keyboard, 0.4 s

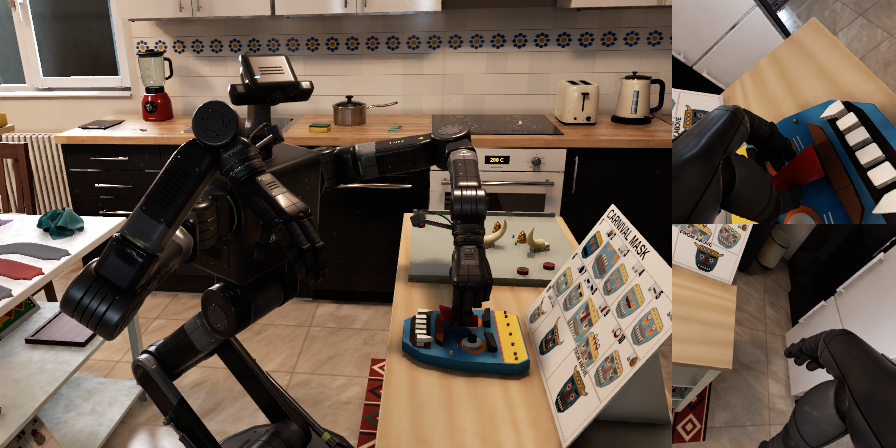R -80 360 827, 0 100 0, 82 0 -57, 96, tips 15 -12 123, 21 106 124, 4 106 125, -13 107 122, -28 104 102. L 232 584 1058, 0 100 0, 11 0 99, 20, tips 14 -28 125, 24 -63 126, 6 -63 125, -10 -43 56, -22 -42 51. Base. Camera 651, -1 34 94, 100 3 0

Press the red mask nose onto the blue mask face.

L> a1 f4 s1 x15
